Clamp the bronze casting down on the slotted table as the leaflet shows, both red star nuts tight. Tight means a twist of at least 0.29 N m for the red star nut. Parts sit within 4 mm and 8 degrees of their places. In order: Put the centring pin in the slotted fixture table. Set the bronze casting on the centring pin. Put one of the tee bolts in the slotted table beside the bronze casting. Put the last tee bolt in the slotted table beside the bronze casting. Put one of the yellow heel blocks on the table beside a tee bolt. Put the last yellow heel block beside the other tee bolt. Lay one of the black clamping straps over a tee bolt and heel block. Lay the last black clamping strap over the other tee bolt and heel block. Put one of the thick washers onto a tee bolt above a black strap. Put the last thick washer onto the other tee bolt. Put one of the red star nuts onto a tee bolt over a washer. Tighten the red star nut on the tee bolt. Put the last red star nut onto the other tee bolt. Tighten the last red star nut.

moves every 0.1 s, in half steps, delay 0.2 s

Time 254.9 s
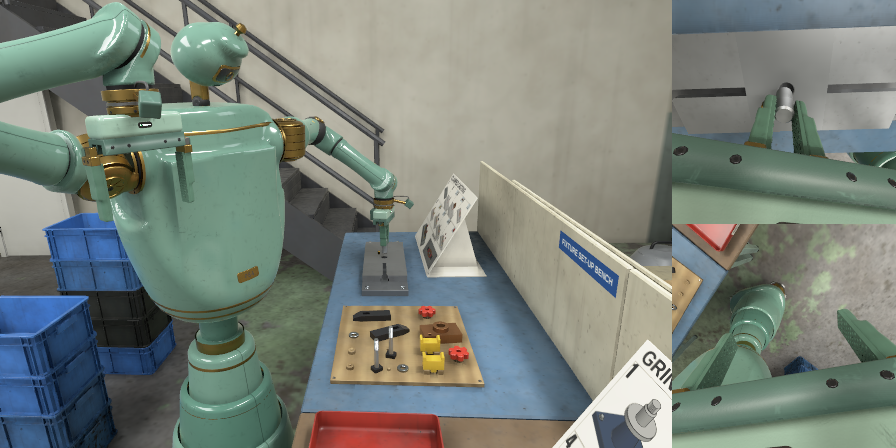C516 R433536403500600500435500424110e365500388 L537627614500600500464500407019e480529627

hold
L500502500
L498508499
L496510498e503510499
L496510498e500510500
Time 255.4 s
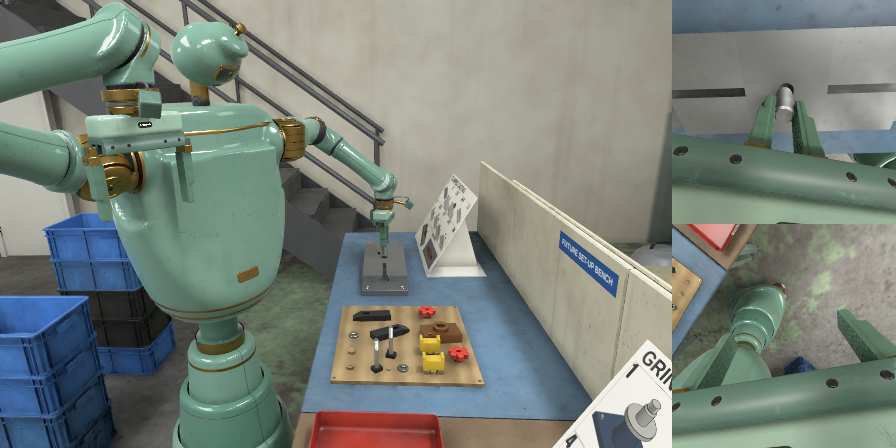C516 R433536403500600500435500424110e365500388 L537627614500600500465500406019e480529627

L498510499
L500510500
L498512499
L498510499
L497510501
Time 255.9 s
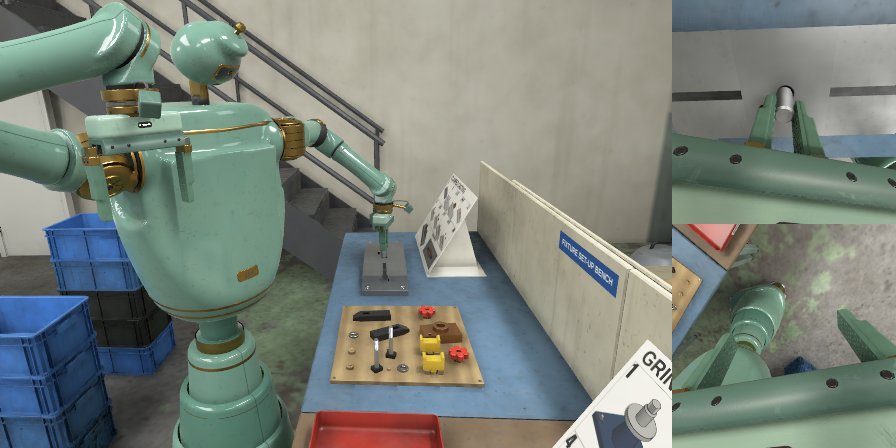C516 R433536403500600500435500424110e364500388 L536631614500600500465500406019e481530627

L499510502
L499510502
L497510501
L497510501
L497508501
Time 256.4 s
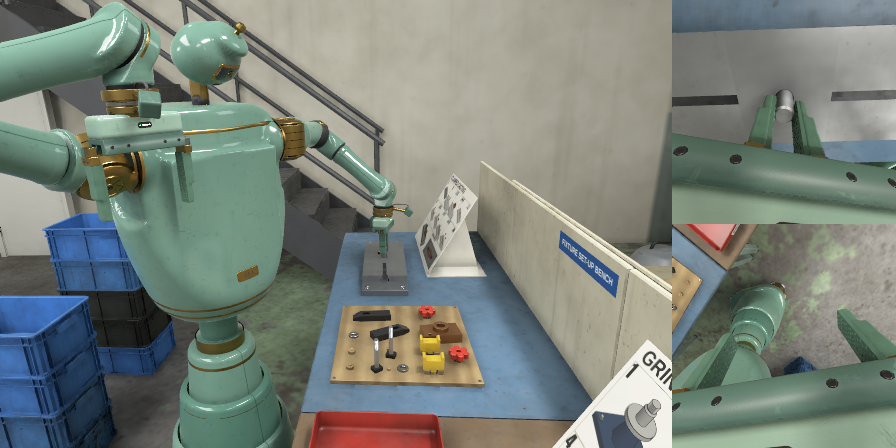C516 R433536403500600500435500424110e364500388 L536634613501600500465500407019e482532626

L497506501
hold
hold
L497500503501500503523
hold
hold
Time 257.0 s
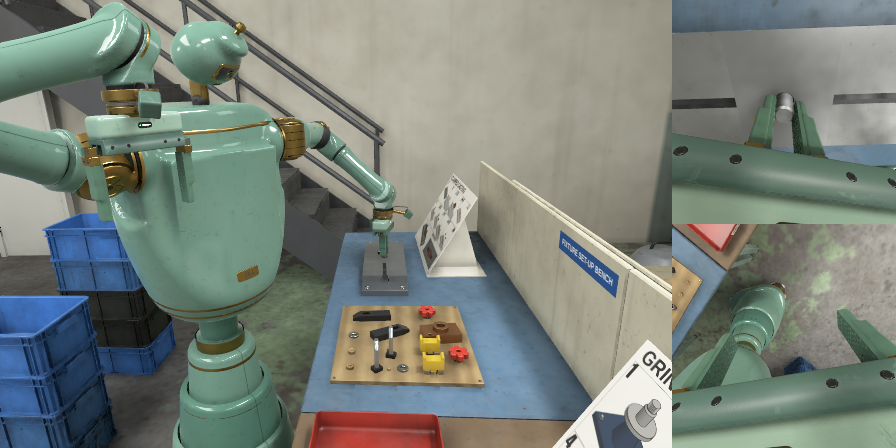C516 R433536403500600500435500424110e364500388 L536635613501600500465500406019e483532626

hold
L501496498
L501482498
L501468498500498500500e480492504
L501462487500496500500
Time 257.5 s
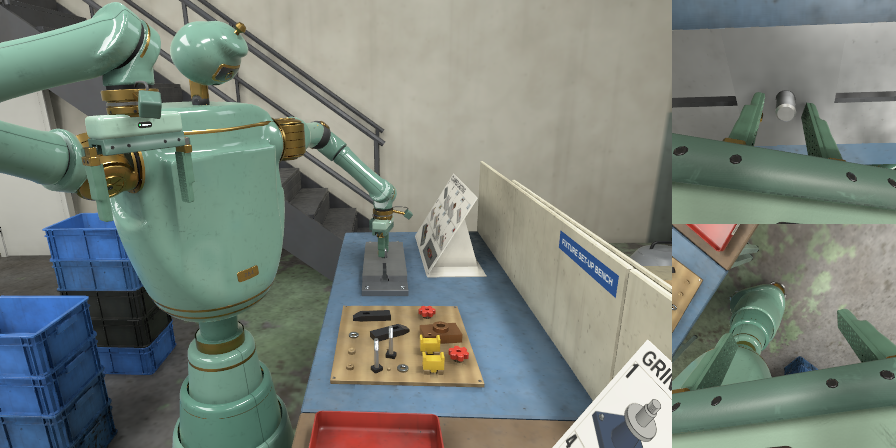C516 R433536403500600500435500424110e365500388 L536635614500600500465500407042e483532626

L505464469500496500500
L511478437500492500500
L514492410500490500500
L516498395500490500500e555504485
L518500392500490500500e562510479
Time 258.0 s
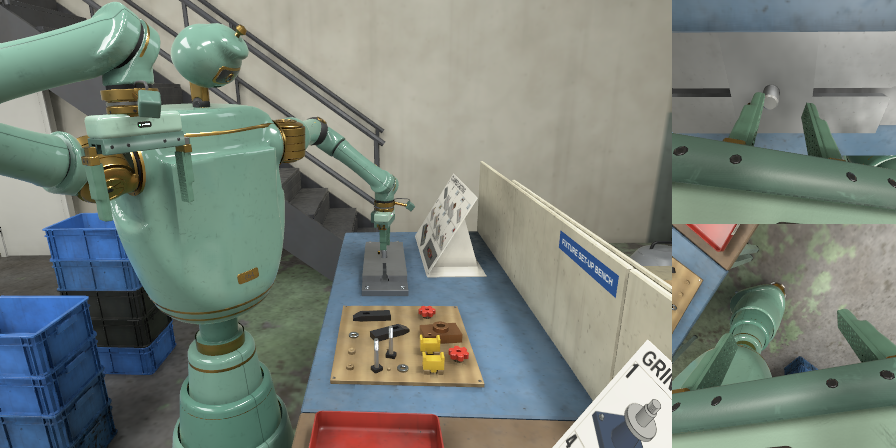C516 R433536403500600500435500424110e365501388 L537627607500600500468500405042e483529626

L519500390498490499500e572508471
L519500388497490501500e578508463
L521496385500490500500e581508455
L519496384500490500500
L518498386498488499500
